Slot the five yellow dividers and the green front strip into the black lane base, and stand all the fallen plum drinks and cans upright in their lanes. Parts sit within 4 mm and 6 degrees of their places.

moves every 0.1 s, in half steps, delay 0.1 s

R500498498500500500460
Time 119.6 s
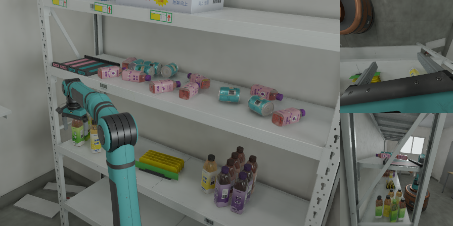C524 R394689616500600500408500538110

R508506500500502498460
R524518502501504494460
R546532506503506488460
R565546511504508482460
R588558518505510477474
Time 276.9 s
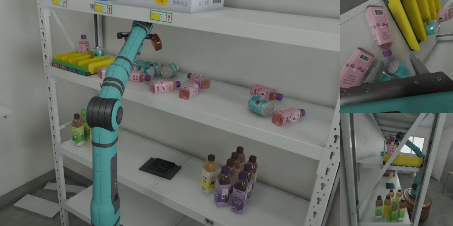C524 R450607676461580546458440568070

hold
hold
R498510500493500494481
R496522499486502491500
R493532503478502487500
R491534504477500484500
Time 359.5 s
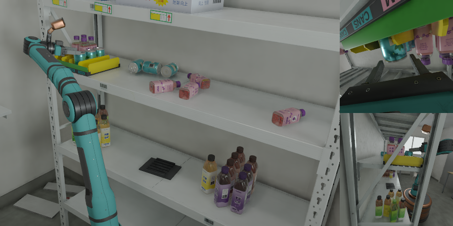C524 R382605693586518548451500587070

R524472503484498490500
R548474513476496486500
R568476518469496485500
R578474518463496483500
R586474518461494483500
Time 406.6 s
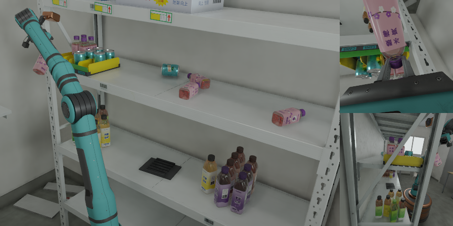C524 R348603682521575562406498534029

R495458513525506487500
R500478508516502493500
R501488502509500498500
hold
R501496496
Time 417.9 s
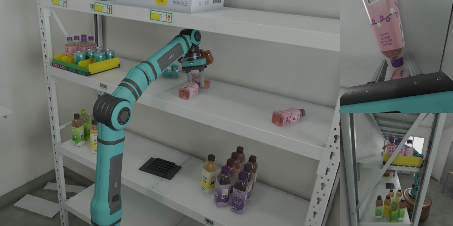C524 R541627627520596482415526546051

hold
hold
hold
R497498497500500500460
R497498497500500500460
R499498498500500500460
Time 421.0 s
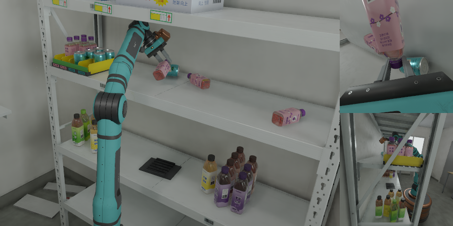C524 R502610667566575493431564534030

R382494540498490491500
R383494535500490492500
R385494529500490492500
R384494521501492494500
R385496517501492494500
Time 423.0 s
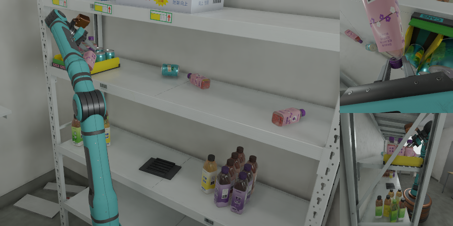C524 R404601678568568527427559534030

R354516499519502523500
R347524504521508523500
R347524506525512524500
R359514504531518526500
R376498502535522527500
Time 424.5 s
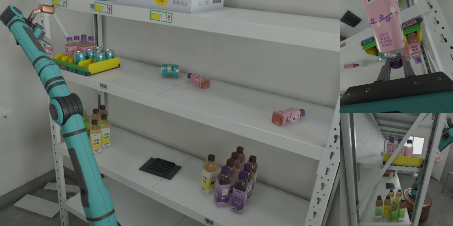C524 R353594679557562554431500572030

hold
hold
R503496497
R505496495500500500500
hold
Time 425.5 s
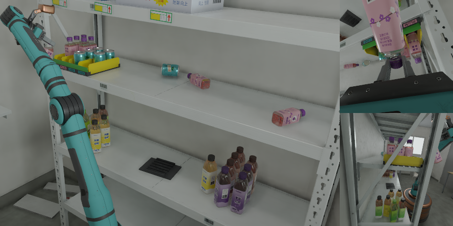C524 R354594679557562554431500572030

R519474517524502475500
R526470522530502468500
R527466527535502463500
R527462527538502461500
R524462528538502461500
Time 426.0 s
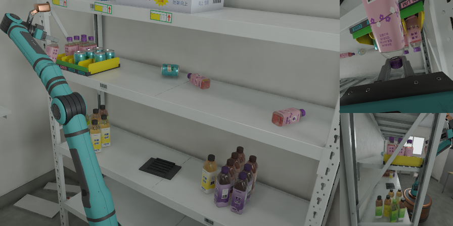C524 R358589684568537563432500573030

R524462530537500463500
R526468537534500467500
R531476542529500472500
R536494547521500480500
R538508550
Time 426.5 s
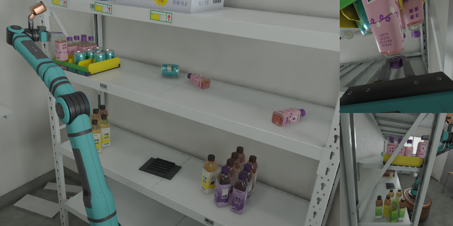C524 R363583693574503568432498574030

R535522543505500497500
R530534538498500501500
R527538533493500504500
R527540533490500506500
R532532540490500508500
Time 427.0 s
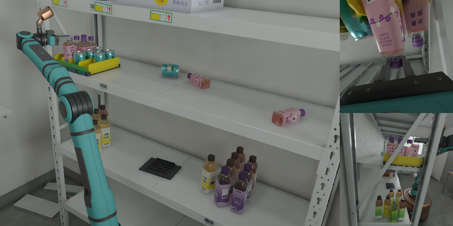C524 R370590702574502568432499574030

R536522547492500506500
R538512548495500505500
R535508543495500503500
R524506530
R516504518498500501500
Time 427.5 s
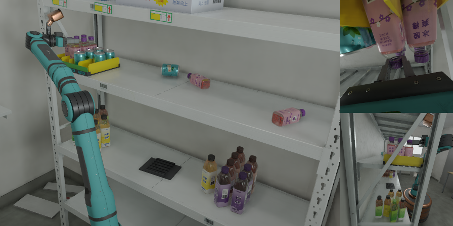C524 R377595712574508567433500574030

hold
hold
hold
R502502500500500500515
R502502499502500500511
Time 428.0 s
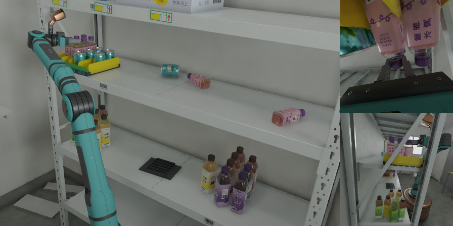C524 R378595714574510567433500574030

hold
hold
hold
R491496484
R479496468
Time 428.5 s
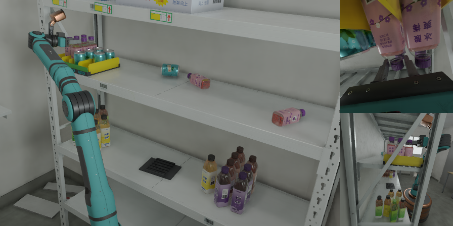C524 R378596714574509567433500574041

R468496454
R461496446
R463498446498500500500
R465500449
R485502458495504497500
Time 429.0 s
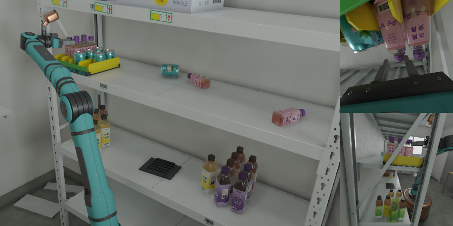C524 R371596705574509567433500574041

R512502466491508496500
R543502473483514492500
R569502477478516491500
R585504481472518489500
R592502484470518489500
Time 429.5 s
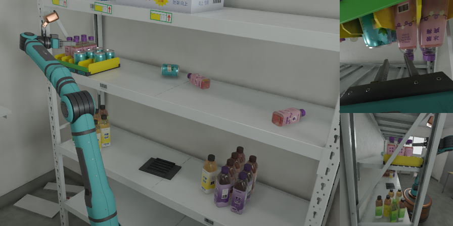C524 R377597699579512560438511578041

R601500490469516491500
R607498492469514491500
R617492492467514492500
R625486490465512492500
R635484492461510493500
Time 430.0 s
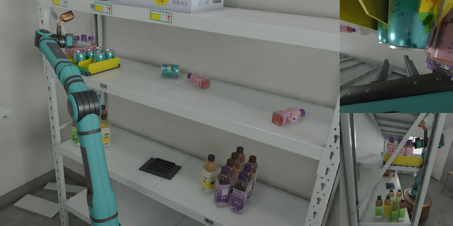C524 R399597698586519548449534579041

R645482493458508494500
R654482490455506498500
R661484488453504499500
R666490485452500501500
R668496481450498503500
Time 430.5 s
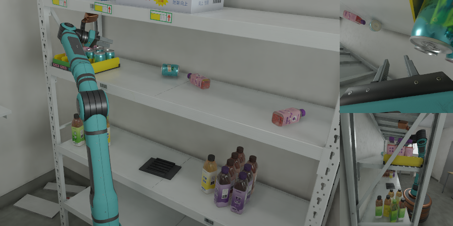C524 R430594697589529535454559566041

R665506479450496505500
R659514477449494507500
R657516471451490507500
R658516465451488509500
R657516458452486512500
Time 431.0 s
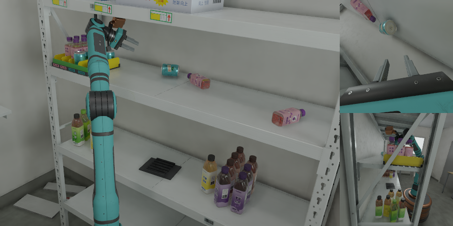C524 R464597693586544525450577538041

R654516454454486512500
R648518448454482514500
R643522443456480514500
R642526438457478517500
R642530438459474519500
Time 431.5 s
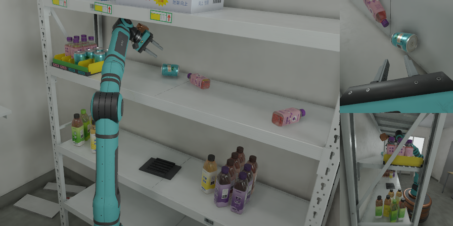C524 R496601683579559518440580504041

R636534437462472522500
R628534433466468525500
R610526433472468524500
R593518437479468522500
R571506451486474517500
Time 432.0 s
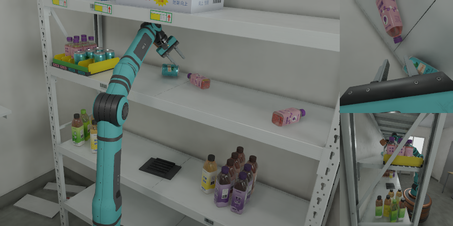C524 R523608671565575516431566470041

R550494460491480510500
R531490474497486505500
hold
hold
hold
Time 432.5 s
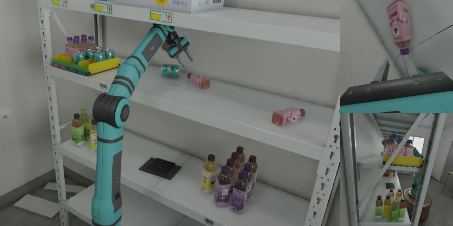C524 R532608664557579520432560458041

hold
hold
hold
R498496500
R496496499
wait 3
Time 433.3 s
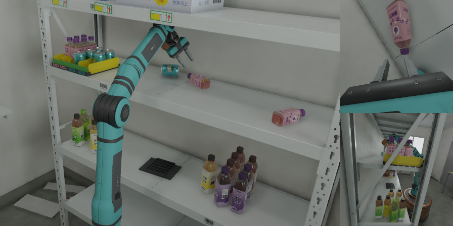C524 R532608665558579519432560458041

hold
R502508499496500507510
R504520499492500517500
R508530500490500524500
R508532500490500526500
R506534499487500528500
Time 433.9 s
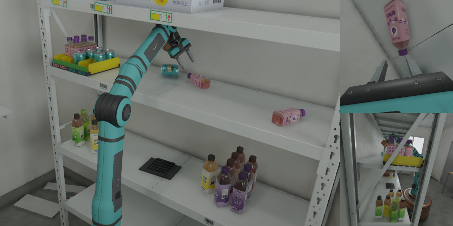C524 R532611665552584517428553456051

R506536501487498528500
R506536501487498530500
R506536501487500530500
R506534501487500528500
R504532501488500526500
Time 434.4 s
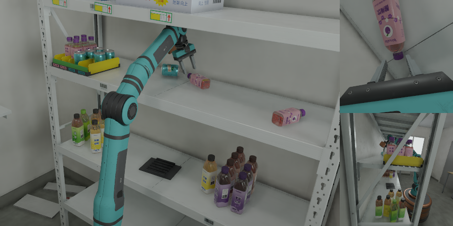C524 R534619665533594509419533452051

R502532499490500524500
R499530496491500521500
R501530494494500515500
R503526495496500509500
R501516496
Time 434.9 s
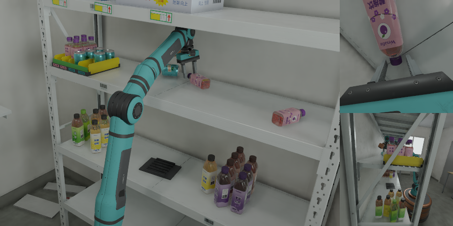C524 R535626666517598502415516450051

hold
hold
R499498498
hold
hold
R499498498500500500460
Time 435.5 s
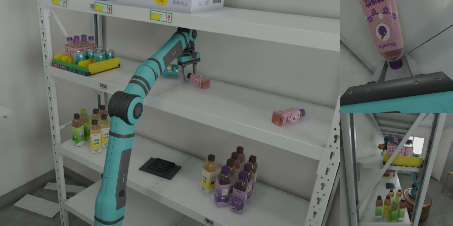C524 R535628665515599501415514450051

R499498498500500500460
R499498498500500500460
R498498500500500500490
R499490498500500500490
R499480498500500500490
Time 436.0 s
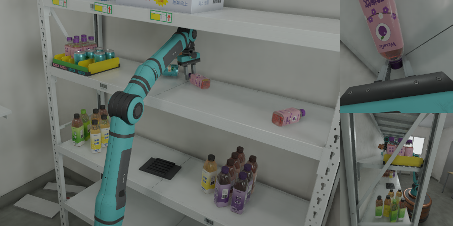C524 R535628665515599501415514450030

R496466499503504495500
R491454502507512487500
R484450507508518481500
R482452508511522480500
R484464507508518483500
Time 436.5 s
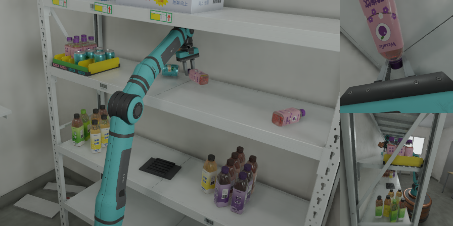C524 R534621666521598504412521456030

R489478504507510489500
hold
hold
hold
R493488503501508494500
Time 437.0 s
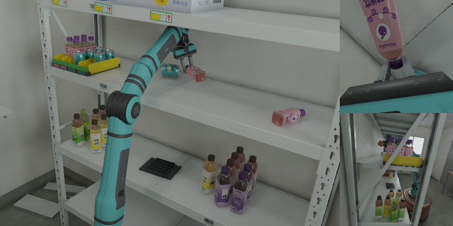C524 R532618667527596507411528463030

R486478507505516487500
R476468513511524480500
R465466519516530475500
R455466525519534472500
R446470529521536470500
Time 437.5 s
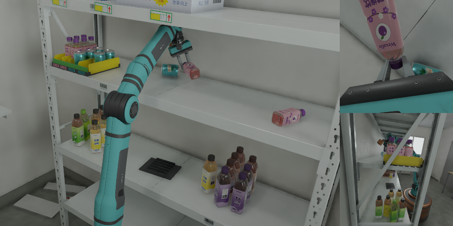C524 R528614670538592508411539479030

R431472531521534470500
R415474530519532472500
R397476530516528473500
R384478531514524476500
R373482532511518480500
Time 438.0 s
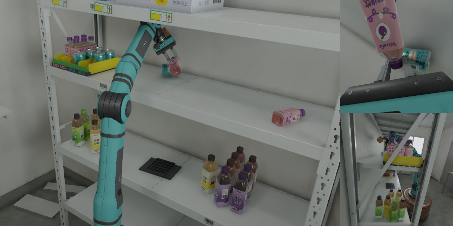C524 R512609677558581509419558507030

R364488530506514483500
R354496530504508484500
R347502524503506488500
R348506518502504490500
R358508512502502492500
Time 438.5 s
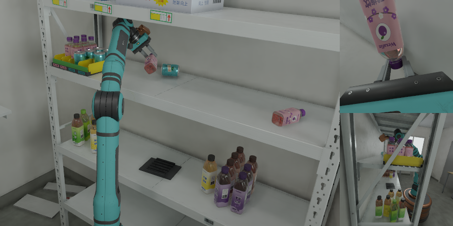C524 R482608683569572508427567517030

R367506506502502492500
R377502500502500492500
R384496496504500493500
R389494493503500495500
R392490489505500495500
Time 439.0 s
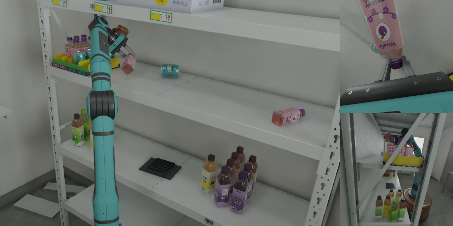C524 R455609685573568510432571520030

R391488483505498497500
R392482479509498498500
R395478476510498500500
R395474476514498501500
R395470476516498504500
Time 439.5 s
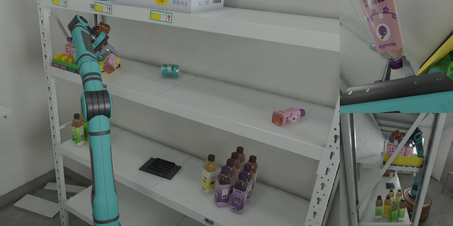C524 R432606682574565515433570524030

R389470474517498506500
R385472473520498511500
R384480479520498513500
R383490483521498517500
R376502494520500519500
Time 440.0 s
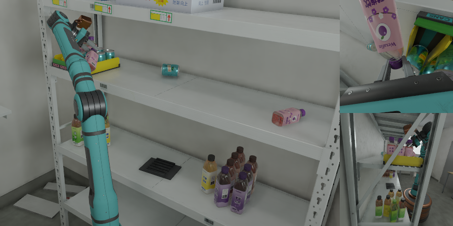C524 R408602677570567526429562533030

R365510500521502523500
R352516503523506526500
R346518501527508527500
R352510499533512528500
R366498496536514529500
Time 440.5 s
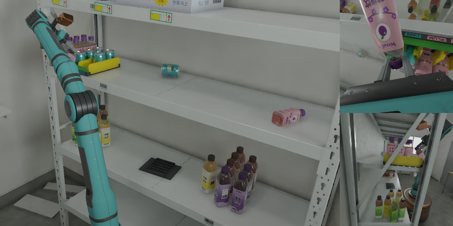C524 R378604678559572536421542545030

R386476494540516530500
R407462495543516528500
R433448497542514524500
R455446500539512519500
R476456505531508507500
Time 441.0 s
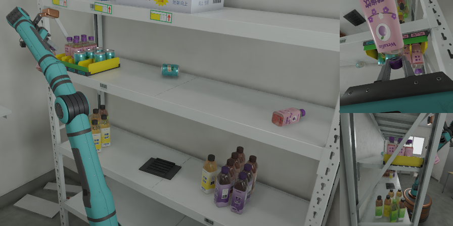C524 R356599677550570552422510562029

R492468508525504500500
R501482506515502495500
hold
hold
R501494496
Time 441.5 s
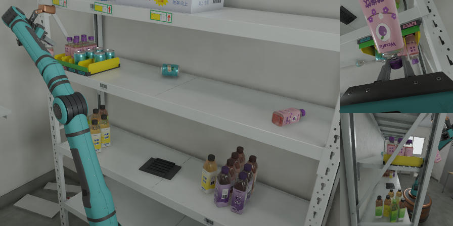C524 R354594679551562559424501565030

hold
hold
R506492501507500496500
R513486507515502489500
R517478514525504479500
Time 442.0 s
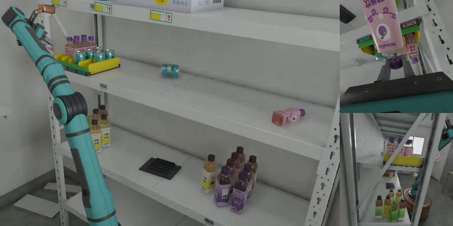C524 R355594679552560561424500565030

R520472521531504472500
R521466525536504469500
R523462526536504467500
R525460526539504466500
R524462528539506466500
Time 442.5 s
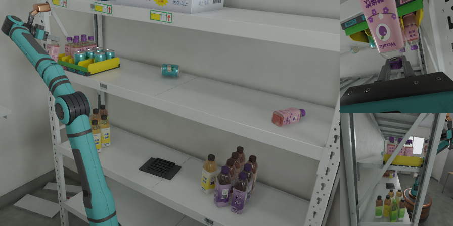C524 R359588685564532570426500568029

R523464534536504467500
R525468541533504471500
R532478546528502478500
R539490552521502482500
R536504547
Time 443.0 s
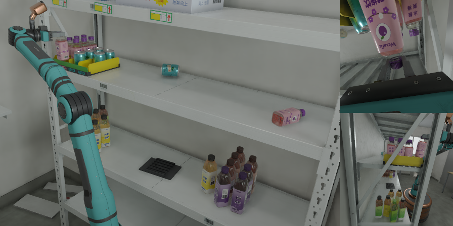C524 R364582694570501572428498570029

R530516538
R523526524500500500500
R517530514497500503500
R514532509495500505500
R512530509492500506500
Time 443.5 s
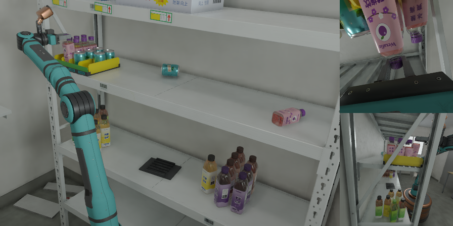C524 R369587701570498572428498570029

R512526509490500506500
R512522509490500506500
R511522507493500504500
R507518504495500503500
R506512501
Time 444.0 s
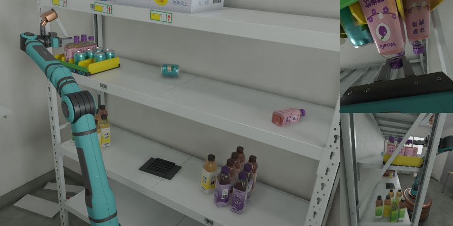C524 R371594703570506571428500570029

hold
hold
R502498499500500500500
hold
hold
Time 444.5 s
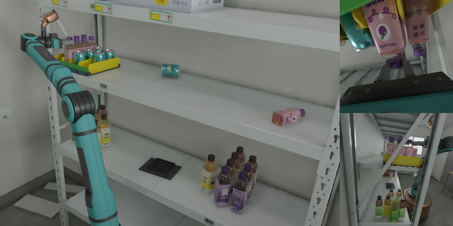C524 R372595704570507572428500570029

R502498499500500500515
R502498499500500500511
hold
hold
R493496486
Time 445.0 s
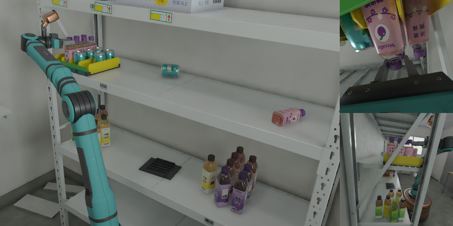C524 R372595704570507571428500570040

R480496473
R464496459
R454496450
R462496450502502500500
R487498452499506504500
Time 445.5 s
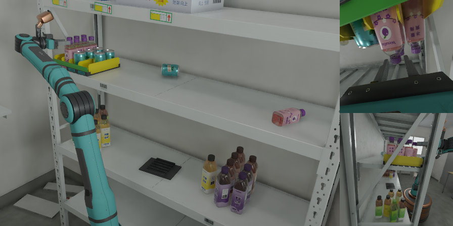C524 R366595698569507572428500570040

R522498456498512510500
R555498457494516515500
R580502455492522519500
R600512451487526522500
R612520450484528525500
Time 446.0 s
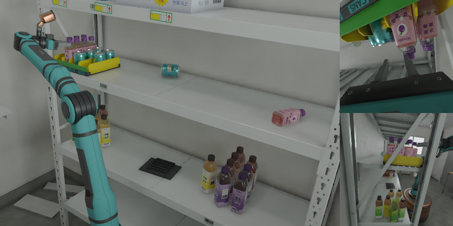C524 R373595689575515564436497577040

R616528453482528527500
R623532457479528528500
R631534456476528531500
R645538460476526533500
R655542460475524537500
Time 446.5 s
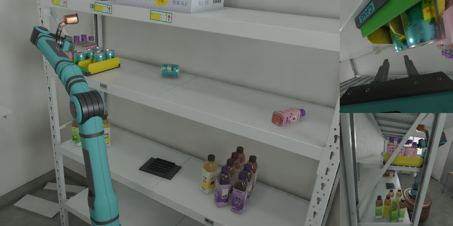C524 R399602681581539544453497588040

R659546471475518539500
R658546483478514544500
R656546499481508547500
R656546509487504548500
R653540513495500550500
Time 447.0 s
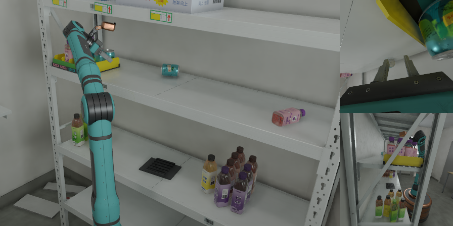C524 R432613677568568527463500593040

R648532509502500552500
R643520504510500554500
R638508499516500553500
R637494495525502551500
R637484495531504550500
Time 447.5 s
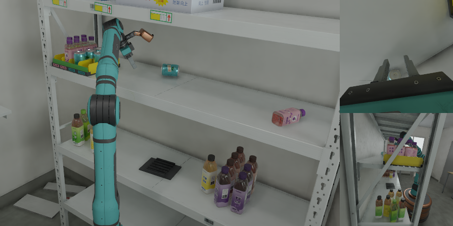C524 R463619679538588529466484593040

R639472493536506547500
R642462490541508544500
R643456486544510539500
R646452482548514534500
R642450480545516527500
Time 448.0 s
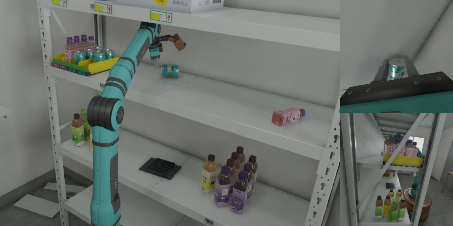C524 R492613678510585551482451585040

R628450478543516520500
R604450477536514514500
R575454476527512508500
R548464480518508504500
R525478487510506500500
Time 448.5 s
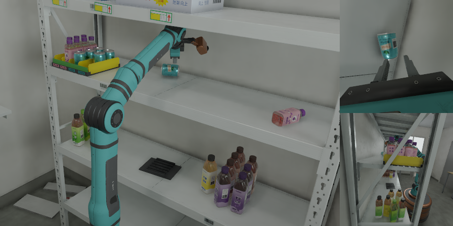C524 R515603674505570571498429571040

hold
hold
hold
R499498498500500500540
R499498498500500500540
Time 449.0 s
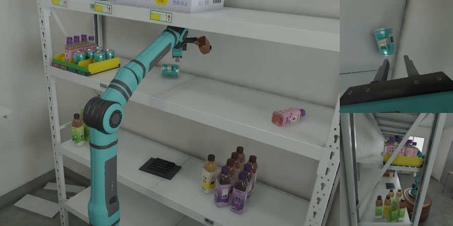C524 R517602673506568573499427568042

R499498498500500500533
hold
R498500500
R497508503493500503500
R496520509486498507500
